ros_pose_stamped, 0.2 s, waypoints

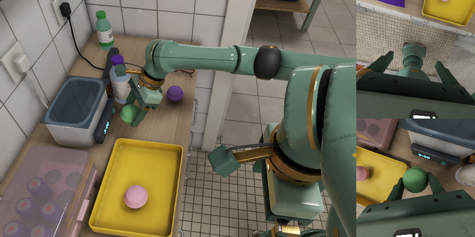R 707 -258 945, 42 26 -87, 53 -85 1, 58. L 409 50 1154, 0 0 -100, 0 -100 0, 110. Camera 528 218 1527, 6 -64 -77, -99 -12 3
right_pose: {position: {x: 0.7070, y: -0.2580, z: 0.9446}, orientation: {x: -0.928, y: -0.268, z: -0.248, w: 0.069}}
right_gripper: {position: 0.0584}
left_pose: {position: {x: 0.4091, y: 0.0504, z: 1.1539}, orientation: {x: -1.000, y: 0.000, z: 0.001, w: 0.000}}
left_gripper: {position: 0.1100}

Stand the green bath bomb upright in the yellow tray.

right_pose: {position: {x: 0.6813, y: -0.2052, z: 0.9471}, orientation: {x: -0.956, y: -0.147, z: -0.252, w: 0.038}}
right_gripper: {position: 0.0444}
left_pose: {position: {x: 0.4088, y: 0.0505, z: 1.1540}, orientation: {x: -1.000, y: 0.000, z: 0.000, w: 0.000}}
